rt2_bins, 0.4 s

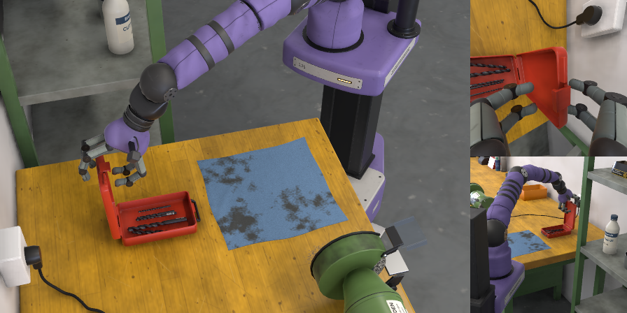R 814 -171 160, 44 -35 -83, 56 -62 55, 51, tips 18 -28 131, 18 39 140, -18 26 131, -18 -26 131. Camera 1510 580 1201, -60 -37 -71, -52 86 -1

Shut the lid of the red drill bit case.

0 110 145 131 115 135 129 184 128 131 126 128 114 118 128 117 125 128 138 125
